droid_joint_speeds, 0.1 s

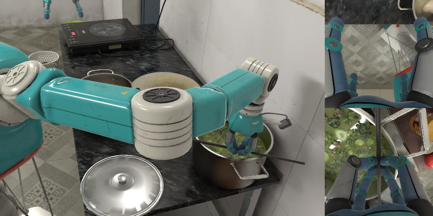R joints 122 120 -126 88 -78 84 21, 307 -674 133, 0 0 -100, -83 56 0, 7, tips 0 -10 122, 10 0 122, 0 10 122, -10 0 122. L joints 126 28 -82 68 -57 98 -22, 452 -4 322, 0 0 -100, 0 -100 0, 126, tips 0 73 123, 73 0 123, 0 -73 123, -73 0 123. Torso joints 319. Camera -316 -740 673, 74 34 -58, 45 -89 5

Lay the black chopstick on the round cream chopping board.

[0.04, 0.07, 0.24, 0.10, -0.08, 0.15, 0.09, 1.00, 0.000, 0.000, 0.000, 0.000, 0.000, 0.000, 0.000, 0.000, 0.000, 0.000, 0.000, 0.000, 0.00, -0.01, 0.00, -0.01, 0.00, 0.00, 0.00, 0.00, 0.000, 0.000, 0.000, 0.000, 0.000, 0.000, 0.000, 0.000, 0.000, 0.000, 0.000, 0.000, 0.000]
